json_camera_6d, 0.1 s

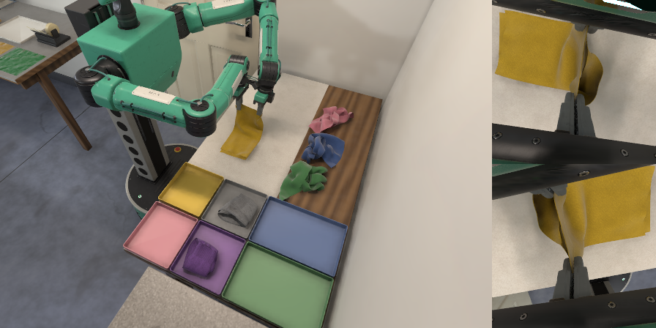R -30 -262 1325, 1 67 74, -41 68 -61, 2. L 62 -234 1303, -14 63 76, 40 -67 63, 2. Base. Camera 1013, 0 -61 -79
{"right": {"position": [-0.030, -0.262, 1.325], "rotation": [0.913, 0.299, -0.278, -0.409, 0.677, -0.612], "gripper": 0.002}, "left": {"position": [0.062, -0.234, 1.303], "rotation": [-0.907, -0.388, 0.161, 0.397, -0.668, 0.629], "gripper": 0.002}, "base": [0.000, 0.000, 0.000]}

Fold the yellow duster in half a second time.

{"right": {"position": [-0.024, -0.269, 1.347], "rotation": [0.913, 0.296, -0.280, -0.408, 0.659, -0.633], "gripper": 0.002}, "left": {"position": [0.072, -0.239, 1.328], "rotation": [-0.904, -0.409, 0.125, 0.383, -0.643, 0.663], "gripper": 0.000}, "base": [0.000, 0.000, 0.000]}
